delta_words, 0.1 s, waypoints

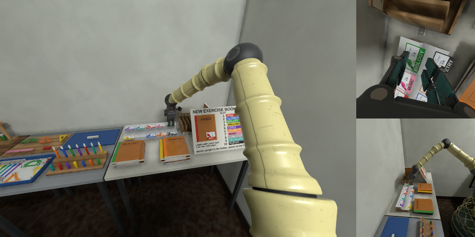R -59 496 869, -7 92 38, 16 39 -91, 39. Base. Head -29 28. Camera 607, 0 47 88, 100 0 0

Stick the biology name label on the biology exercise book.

R left 1 down 20 away 9 tipaway 0 B500500499 E503501
